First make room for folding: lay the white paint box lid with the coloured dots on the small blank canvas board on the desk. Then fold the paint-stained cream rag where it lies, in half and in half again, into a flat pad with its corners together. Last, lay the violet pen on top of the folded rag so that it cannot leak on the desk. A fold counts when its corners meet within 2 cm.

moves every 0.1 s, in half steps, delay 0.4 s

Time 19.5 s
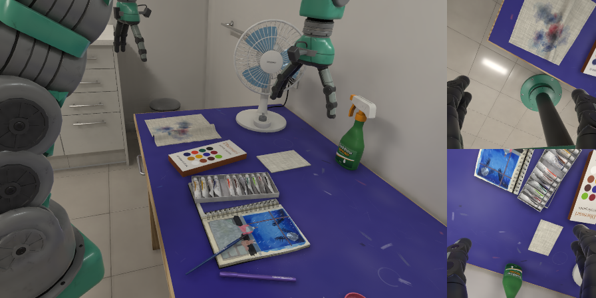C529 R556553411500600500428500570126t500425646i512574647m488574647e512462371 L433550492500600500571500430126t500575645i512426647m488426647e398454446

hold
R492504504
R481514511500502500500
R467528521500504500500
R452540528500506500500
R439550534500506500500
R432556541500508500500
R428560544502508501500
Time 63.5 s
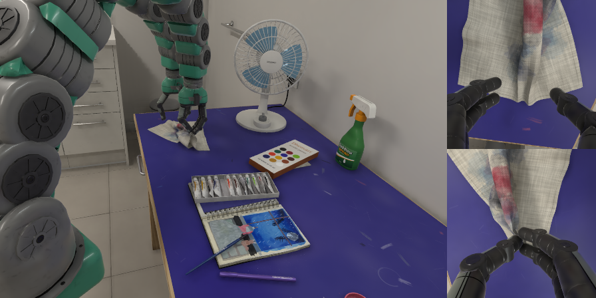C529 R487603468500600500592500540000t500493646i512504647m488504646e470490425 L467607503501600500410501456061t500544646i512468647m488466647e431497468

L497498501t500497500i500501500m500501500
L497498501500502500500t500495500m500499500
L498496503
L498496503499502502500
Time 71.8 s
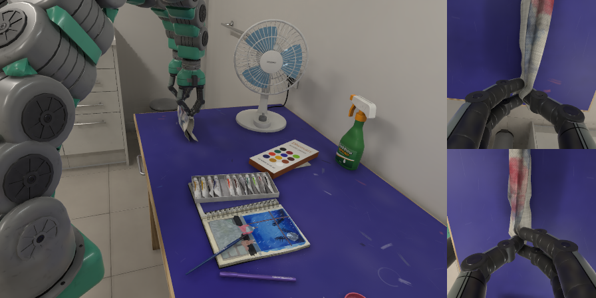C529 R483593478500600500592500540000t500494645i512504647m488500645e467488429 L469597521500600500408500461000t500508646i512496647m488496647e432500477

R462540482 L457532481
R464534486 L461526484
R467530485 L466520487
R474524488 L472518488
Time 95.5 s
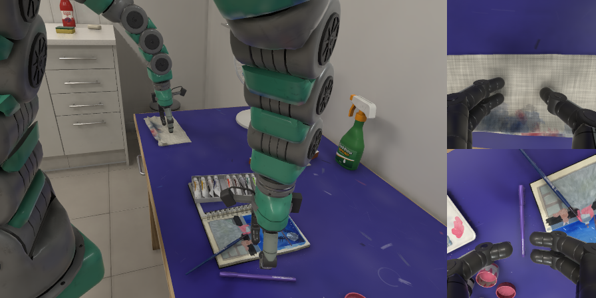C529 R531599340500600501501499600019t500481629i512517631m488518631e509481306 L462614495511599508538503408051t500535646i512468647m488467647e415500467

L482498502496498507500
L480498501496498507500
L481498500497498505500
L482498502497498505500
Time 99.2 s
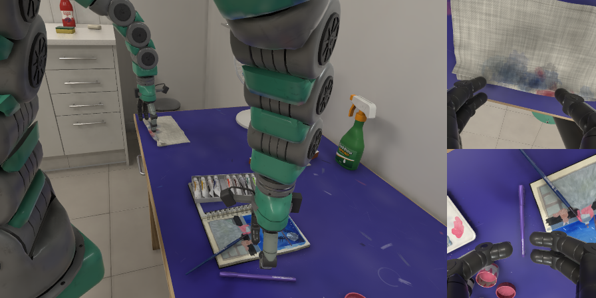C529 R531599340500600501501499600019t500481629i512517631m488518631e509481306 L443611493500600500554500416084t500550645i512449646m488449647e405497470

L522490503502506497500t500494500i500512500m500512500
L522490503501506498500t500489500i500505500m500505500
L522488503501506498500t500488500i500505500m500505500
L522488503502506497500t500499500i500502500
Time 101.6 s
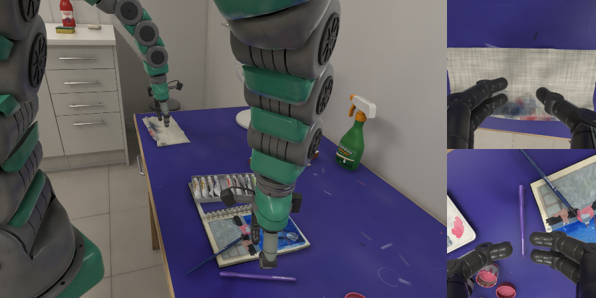C529 R531599340500600501501499600019t500481629i512517631m488518631e509481306 L458610493510599508540504409036t500527645i512474646m488474646e412495466

hold
L498506499t500500501
hold
Lt500494501i500492501m500504501
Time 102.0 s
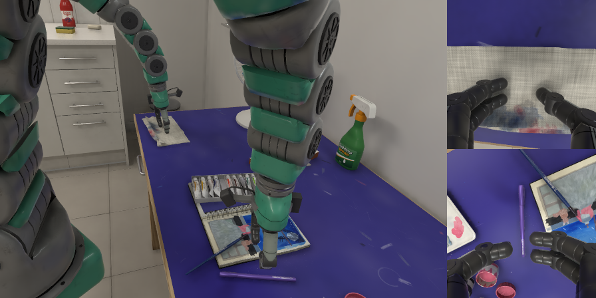C529 R531599340500600501501499600019t500481629i512517631m488518631e509481306 L458615493510599508540503409036t500527645i512474646m488474646e412500468

Lt500495502
Li500493500m500504501
Lt500495501i500495500m500504501
Lt500494501m500505501
Lt500494501m500505500
Lt500493501m500506500
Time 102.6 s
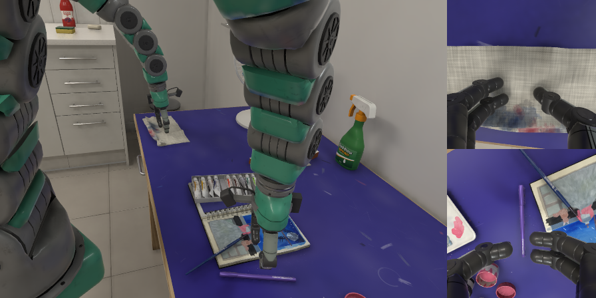C529 R531599340500600501501499600019t500481629i512517631m488518631e509481306 L458615493511599508540503409034t500524646i512468647m488476647e412500468

Lt500492499m500507499
Lm500507499
Lm500507499
Lm500507499
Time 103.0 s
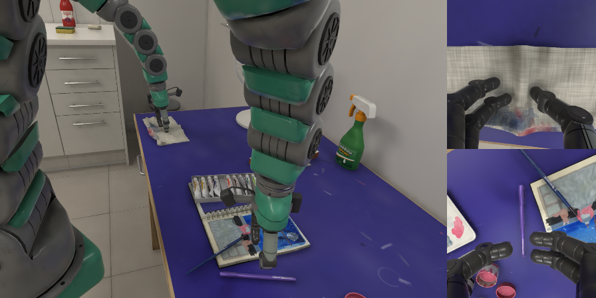C529 R531599340500600501501499600019t500481629i512517631m488518631e509481306 L458614493511599508540503409029t500519648i512465647m488481648e412500468

Lm500507499
hold
Lt500497500
L500504500500504500500t500496500
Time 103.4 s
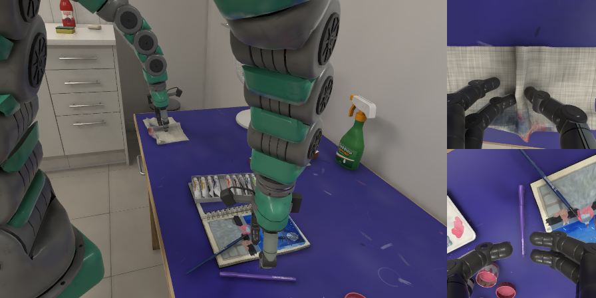C529 R531599340500600501501499600019t500481629i512517631m488518631e509481306 L458615493511599508540503409018t500512646i512465647m488488647e412500468

L500502500502508501500t500496500
L498500499503516502500t500497500
L498500499503526502500
L500500500503532502500
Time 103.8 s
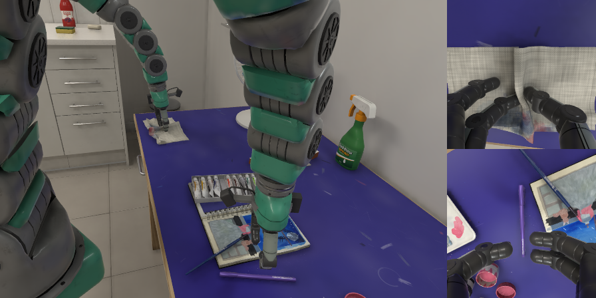C529 R531599340500600501501499600019t500481629i512517631m488518631e509481306 L458615493511599508540503408014t500510646i512465647m488493646e412500468

L501498498505534503500
L499500497505530503500
L499500497503524502500
L500500500502516501500
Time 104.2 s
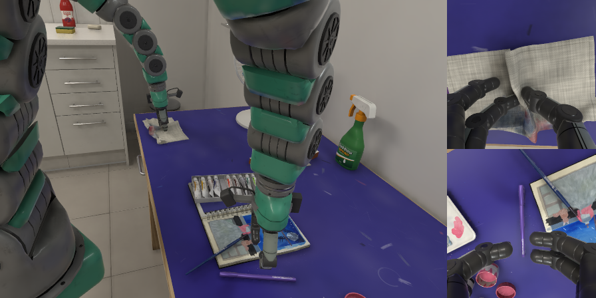C529 R531599340500600501501499600019t500481629i512517631m488518631e509481306 L458615493511599508526505404012t500508647i512465647m488493646e412500467

hold
hold
L502484501493504510500
L502466501489508517500
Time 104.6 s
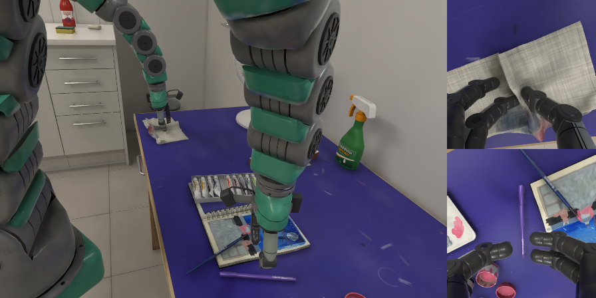C529 R531599340500600501501499600019t500481629i512517631m488518631e509481306 L458614492511599509506508401012t500508647i512465647m488493646e411500467

L503448499487512516500
L503436499491516513500
L502426504497518508500
L498424506499518504500
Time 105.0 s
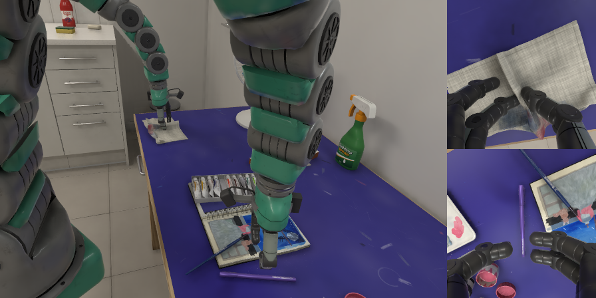C529 R531599340500600501501499600019t500481629i512517631m488518631e509481306 L459612492507600505502505400012t500508647i512465647m488493646e412500467

L489430524499518502500
L479442543499516502500
L470462559500512500500
L465480563502510501500
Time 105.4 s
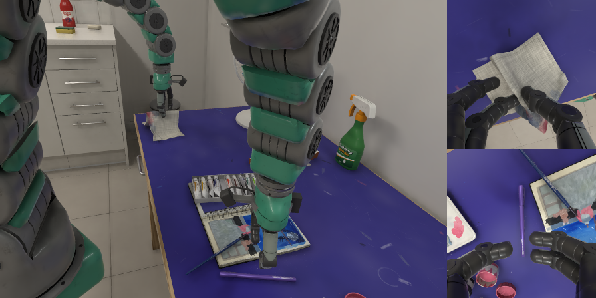C529 R531599340500600501501499600019t500481629i512517631m488518631e509481306 L458597493500600500489500401012t500508647i512464647m488493646e414491464

L471488558502508501500
L480494542
L488498521
L496500507
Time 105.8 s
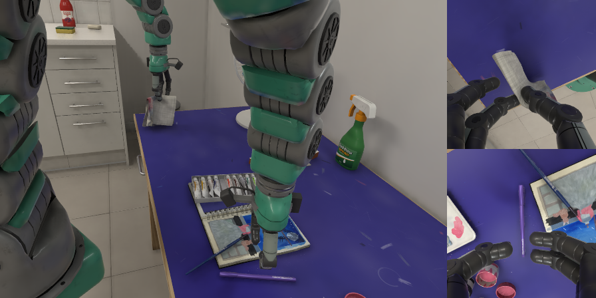C529 R531599340500600501501499600019t500481629i512517631m488518631e509481306 L453588503500600500480500402012t500508647i512464647m488493646e411488465

hold
hold
hold
hold
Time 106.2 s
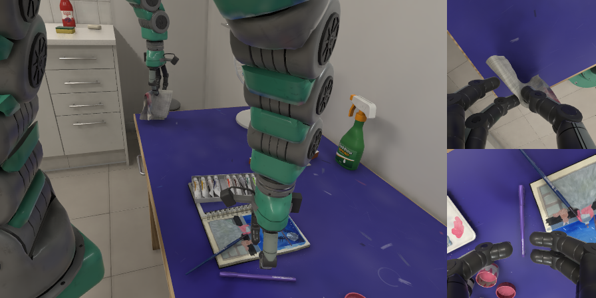C529 R531599340500600501501499600019t500481629i512517631m488518631e509481306 L449587510500600500477500403012t500508647i512465647m488493646e410489469

L505516489
L513532477e506520494
L520540463
L525540452
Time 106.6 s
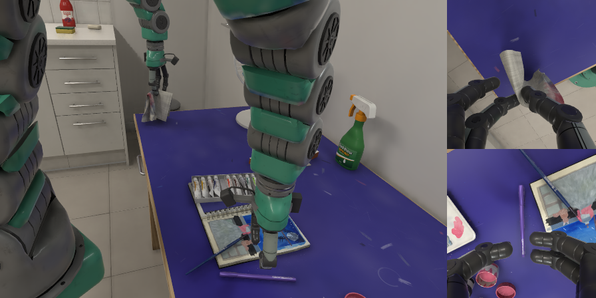C529 R531599340500600501501499600019t500481629i512517631m488518631e509481306 L449587510500600500477500403012t500508647i512465647m488493646e410489469

L530534443
L531528439
L530526441
L530532441
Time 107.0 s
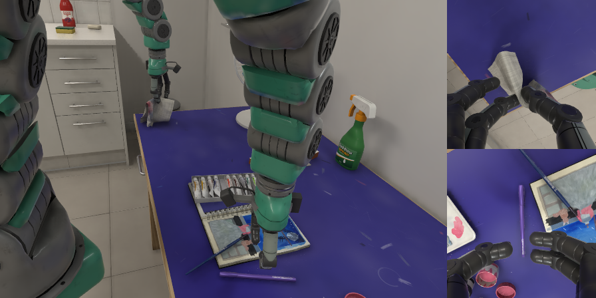C529 R531599340500600501501499600019t500481629i512517631m488518631e509481306 L452593504499600500477500403012t500508647i512465647m488493646e411492467

L529538445
L528542447
L527542448
L523540451
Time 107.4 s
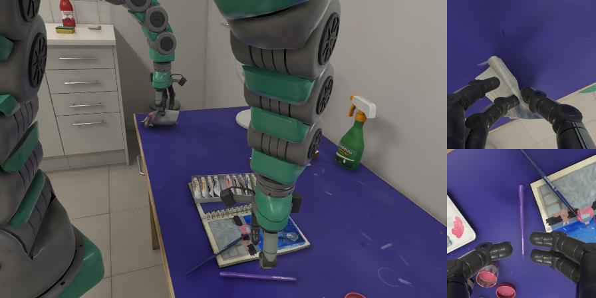C529 R531599340500600501501499600019t500481629i512517631m488518631e509481306 L460601490499600501477501403012t500508647i512465647m488493646e416494463

L524536453
L524530453
L520520456
L517510463
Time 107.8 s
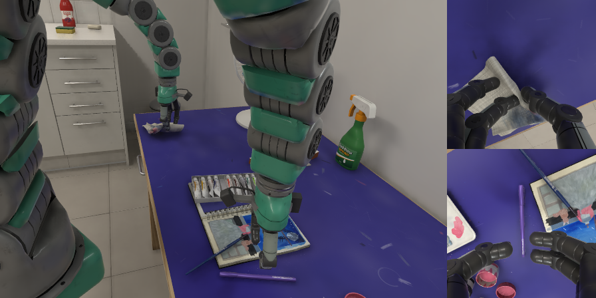C529 R531599340500600501501499600019t500481629i512517631m488518631e509481306 L465609480499600501477500403012t500508647i512465647m488493646e422496460

L512502479
hold
hold
hold
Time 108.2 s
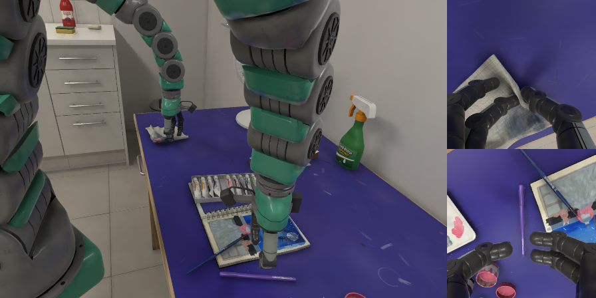C529 R531599340500600501501499600019t500481629i512517631m488518631e509481306 L469614470499600501477500403012t500508647i512464647m488493646e428499455

L502500497t500514498i500521499m500487500
L504500493t500522498i500518499m500479500
L504500493t500525498i500511499m500475500
L504500493t500519500i500495500m500480500
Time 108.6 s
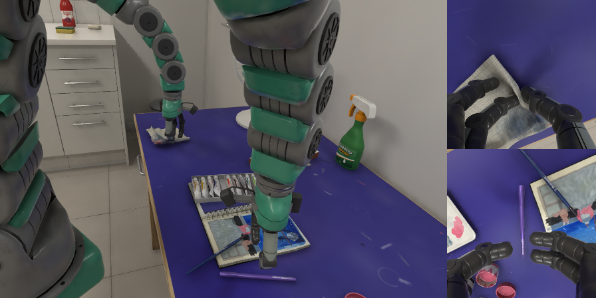C529 R531599340500600501501499600019t500481629i512517631m488518631e509481306 L470614469500600500477500403012t500508647i512464647m488493646e429499454

L504500493i500487500m500489500
L504500493t500504500i500487500
L504500493t500501500i500491500
L503500492i500495500e497504498
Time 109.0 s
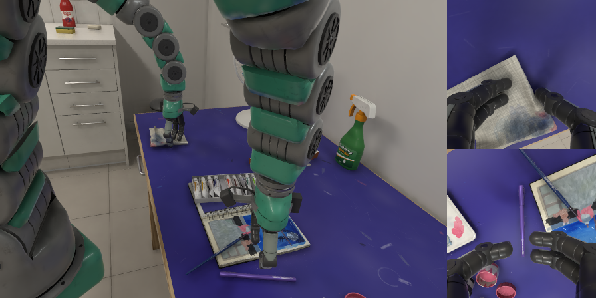C529 R531599340500600501501499600019t500481629i512517631m488518631e509481306 L471614467500600500477500403042t500533645i512478646m488469646e430499453

L502500494
L502496497
L500480500
L499460502
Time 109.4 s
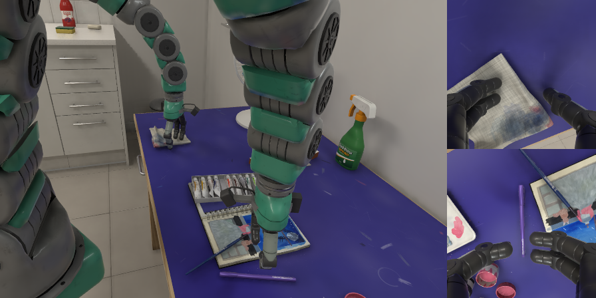C529 R531599340500600501501499600019t500481629i512517631m488518631e509481306 L472614466500600500477500403054t500537645i512466646m488465646e430499452

L498438506500496500500
L497426512499486502500
L494444527499466502500
L490474541500446500500
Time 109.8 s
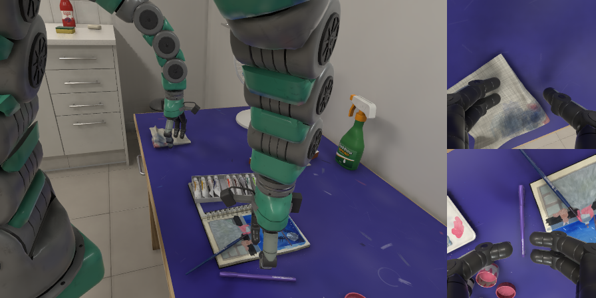C529 R531599340500600501501499600019t500481629i512517631m488518631e509481306 L472611465500600500477500403055t500537645i512465646m488465646e429498452

L487496549500436500500
L486502553500434500500
L488504554500434500500
L487506556500432500500e493518524
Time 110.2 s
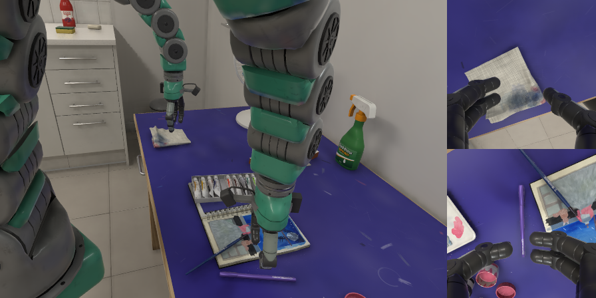C529 R531599340500600501501499600019t500481629i512517631m488518631e509481306 L471599470500600500495500400055t500537645i512465646m488465646e425490451

L486506553502432501500
L486508551502434501500
L486506551502440501500
L487506544500446500500
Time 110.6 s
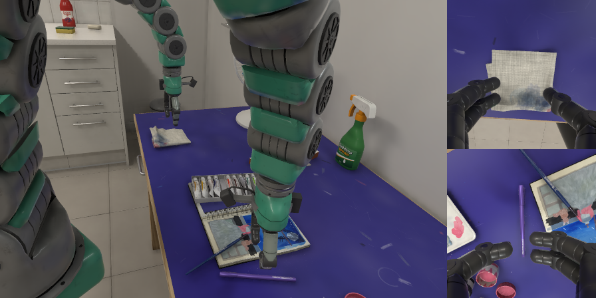C529 R531599340500600501501499600019t500481629i512517631m488518631e509481306 L468599481500600499543499410055t500537645i512465646m488465646e424491457

L492504533500458500500
L496500524503470499500
L499500512503484499500
hold
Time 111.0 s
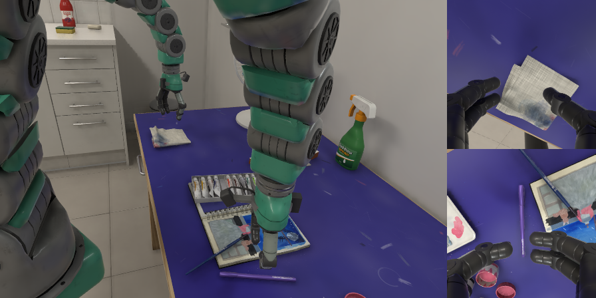C529 R531599340500600501501499600019t500481629i512517631m488518631e509481306 L465601492500600499579500439055t500537645i512465646m488465646e423494462

hold
hold
L499502502500512500500t500495500i500505500m500505500
L497502501500526500500t500489500i500511500m500511500
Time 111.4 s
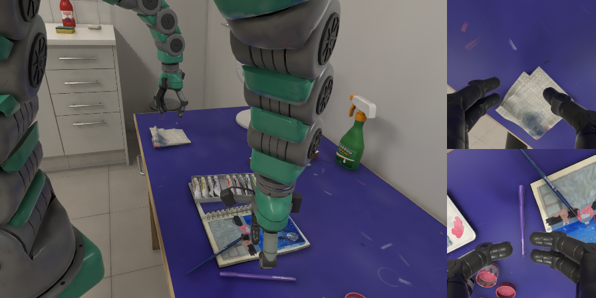C529 R531599340500600501501499600019t500481629i512517631m488518631e509481306 L464601496500600500589500455055t500537645i512465646m488465646e423496464

L497504498500542500500t500488500i500512500m500512500
L497506498500556500500t500489500i500511500m500511500
L496508499500564500500t500497500i500502500m500502500
L494510498500568500500t500499500i500501500m500501500
L495510497500568500500t500499500i500501500m500501500
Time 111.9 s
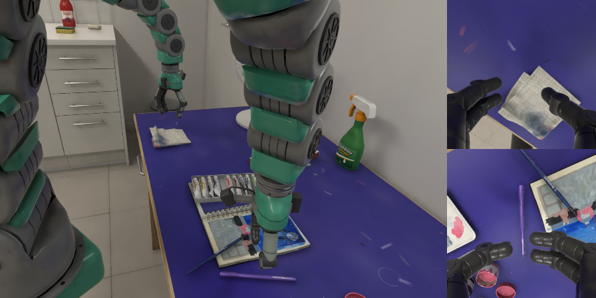C529 R531599340500600501501499600019t500481629i512517631m488518631e509481306 L464601496500600500583500444042t500530645i512471647m488471647e423496464

L495508497500570500500t500494499i500505499m500505499
L494508498500570500500t500498500i500502500m500502500
L494510498500570500500t500498500i500502500m500502500
L495510497500570500500t500494498i500505499m500505499
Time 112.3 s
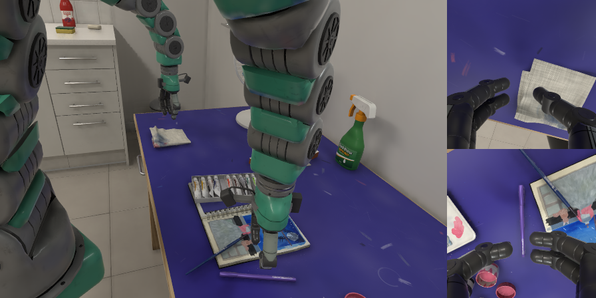C529 R531599340500600501501499600019t500481629i512517631m488518631e509481306 L463603496500600500553500415030t500524645i512477647m488477647e422496465

L495508497500570500500t500499500i500501500m500501500
L496508499500570500500t500502501
L496508499500568500500i500498501m500498501
L496508499500564500500
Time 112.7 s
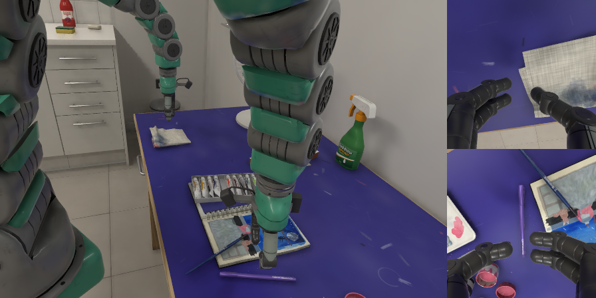C529 R531599340500600501501499600019t500481629i512517631m488518631e509481306 L462605496500600500505500400024t500521645i512480646m488480646e422497465

L496506499500558500500
L496504499500546500500
L498504499500532500500
L498502499500518500500
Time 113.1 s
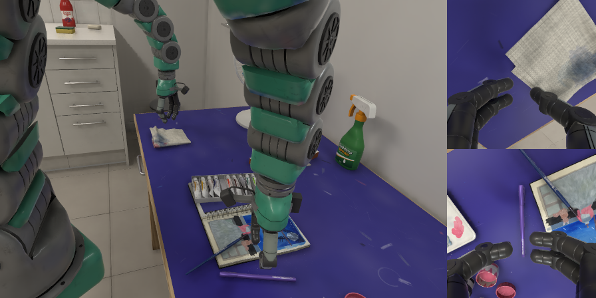C529 R531599340500600501501499600019t500481629i512517631m488518631e509481306 L461607495500600500450500414023t500521645i512481646m488481646e421498466

hold
hold
hold
L498516499
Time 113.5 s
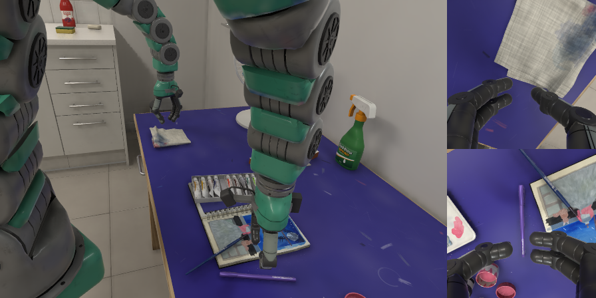C529 R531599340500600501501499600019t500481629i512517631m488518631e509481306 L461608495500600500427500432023t500521646i512480647m488480647e421498466

L497530498e501524503
L497532498
L499524497
L498520499
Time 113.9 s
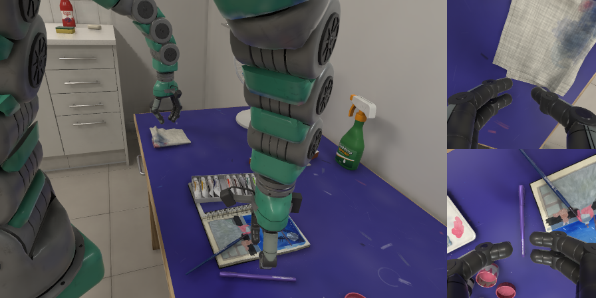C529 R531599340500600501501499600019t500481629i512517631m488518631e509481306 L460608495500600500425500434023t500521646i512480647m488480647e420498466

Re502504497 L500518500
hold
hold
hold
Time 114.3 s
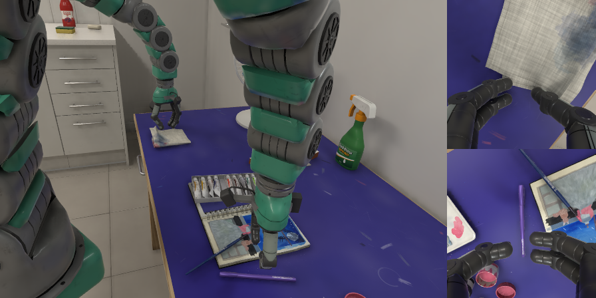C529 R531599340500600501501499600019t500481629i512517631m488518631e509481306 L460614494500600500425500434023t500521646i512480647m488480647e421502467

Lt500495500i500505500m500505500
hold
Lt500495500m500505500
Lt500495500i500505500m500506500
Lt500496500i500504500m500505500
Lt500496500i500504500m500506499
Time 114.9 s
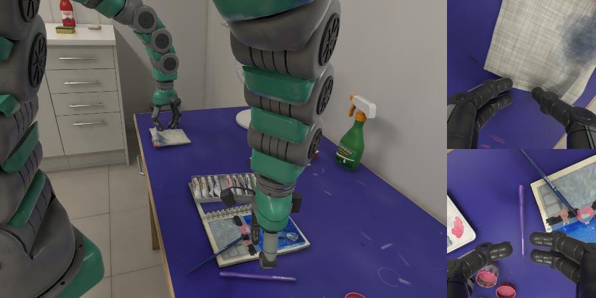C529 R531599340500600501501499600019t500481629i512517631m488518631e509481305 L460615494500600500425500434022t500520645i512481646m488481647e421503467

Lt500496500i500504500m500506499
Lt500496501i500504501m500505500
Li500504500m500504500
Lt500496500i500505500m500504500
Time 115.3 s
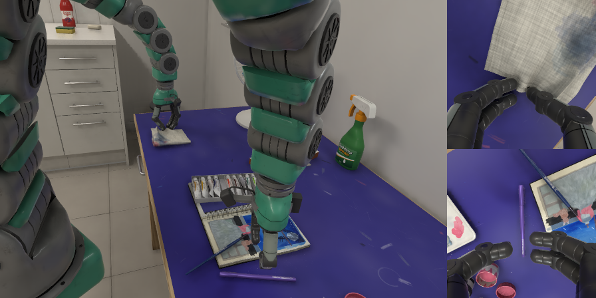C529 R531599340500600501501499600019t500481629i512517631m488518631e509481305 L460615494500600500425500434009t500514645i512487646m488488647e421503467

Lt500497500i500506500m500505500
Lt500501500i500505500m500505500
Li500505500
Lt500498499i500502499m500501499
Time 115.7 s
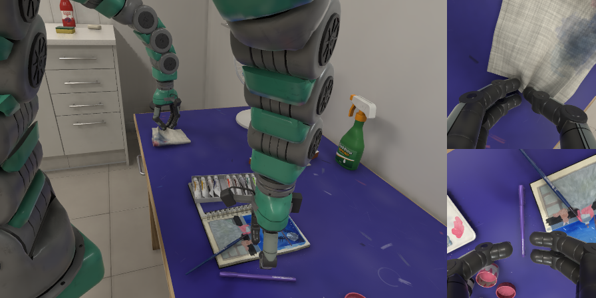C529 R531599340500600501501499600019t500481629i512517631m488518631e509481305 L460615494500600500425500434001t500510646i512491647m488494647e421503467

L498506499t500492497i500505497m500504497
Lt500487495i500508496m500507496
Lt500486494i500510495m500508496
hold
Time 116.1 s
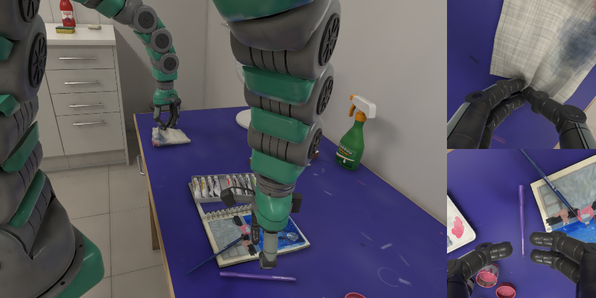C529 R531599340500600501501499600019t500481629i512517631m488518631e509481305 L460615494500600500425500434000t500510645i512496647m488499647e421503467

hold
L500496500
L502486501
L504480501
L507476500
L513470502
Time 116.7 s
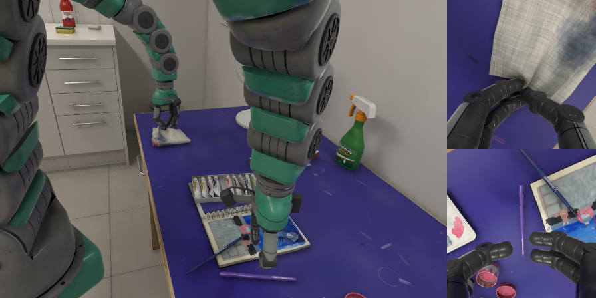C529 R531599340500600501501499600019t500481629i512517631m488518631e509481305 L460615494500600500425500434000t500507645i512495646m488500645e421503467

L521464502
L523462501
L525462502
L523464501
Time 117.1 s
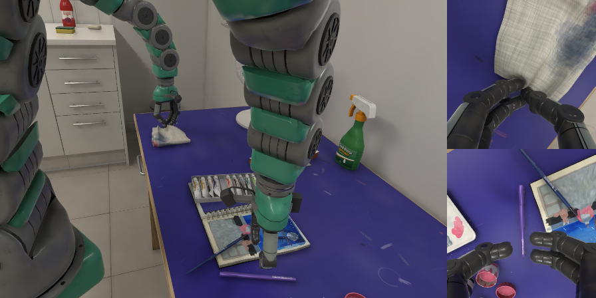C529 R531599340500600501501499600019t500481629i512517631m488518631e509481305 L461611494500600500425500434000t500507645i512495646m488500645e421500466

L519470500
L512482501
hold
hold
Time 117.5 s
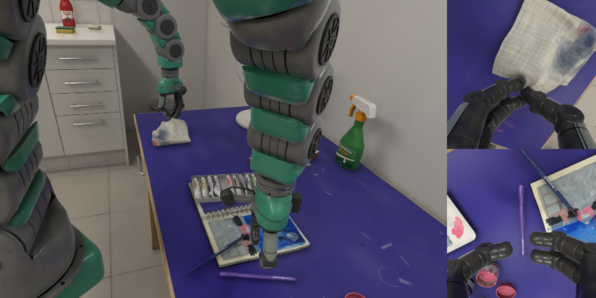C529 R531599340500600501501499600019t500481629i512517631m488518631e509481305 L465604495500600500425500434000t500507645i512495646m488500645e424497464

hold
hold
hold
L506490487
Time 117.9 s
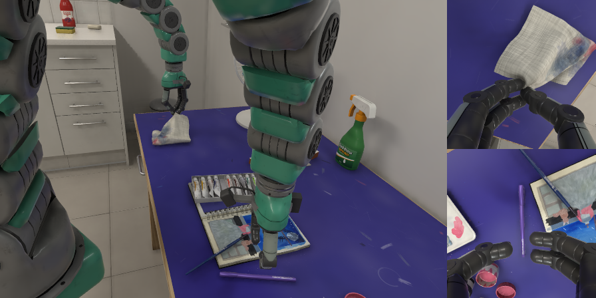C529 R531599340500600501501499600019t500481629i512517631m488518631e509481305 L468599495500600500425500434000t500507645i512495646m488500645e426495462

L514476471
L522466459
L526460453
L530462448499502502500
L529472445
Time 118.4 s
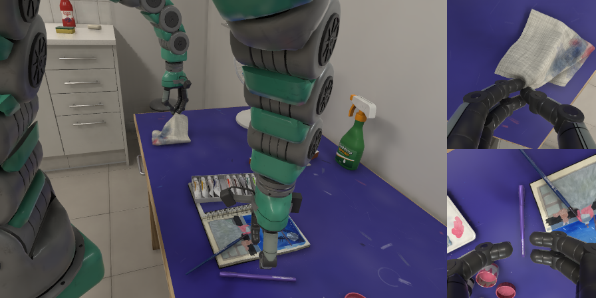C529 R531599340500600501501499600019t500481629i512517631m488518631e509481305 L469598493500600500425500434000t500507645i512495646m488500645e426495462

L529488442
L530500441498502499500
L529514438498504499500
L528522439499504502500
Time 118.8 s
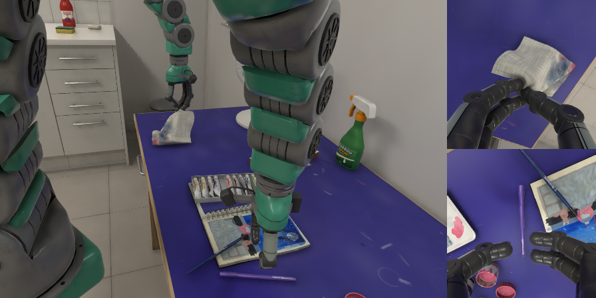C529 R531599340500600501501499600019t500481629i512517631m488518631e509481305 L474590483500600501425500434000t500507645i512495646m488500645e428488455

L530528443500504500500
L530530448498506499500
L528534451498506499500
L528536454
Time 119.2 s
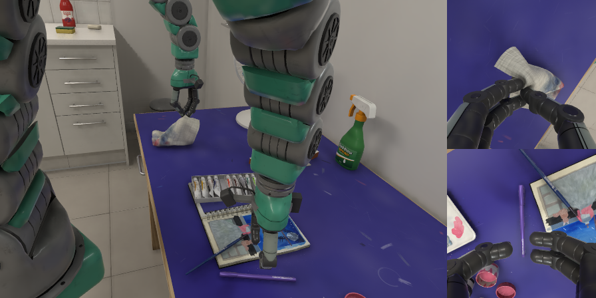C529 R531599340500600501501499600019t500481629i512517631m488518631e509481305 L480591470500600500424500436000t500507645i512495646m488500645e432486448

L526536460500504500500
L526536464
L528536466500504500500
L527536467500504500500
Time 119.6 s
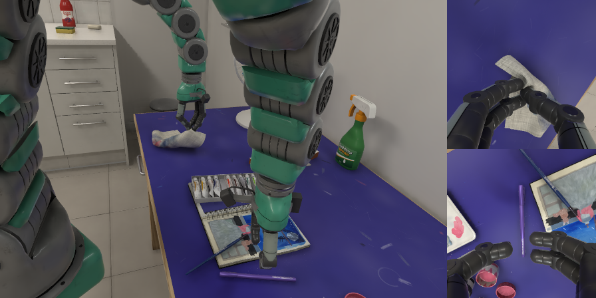C529 R531599340500600501501499600019t500481629i512517631m488518631e509481305 L487598459499600500421500439000t500507645i512495646m488500645e439489442

L522534471499504497500
L519528474499504497500
L513516484
hold
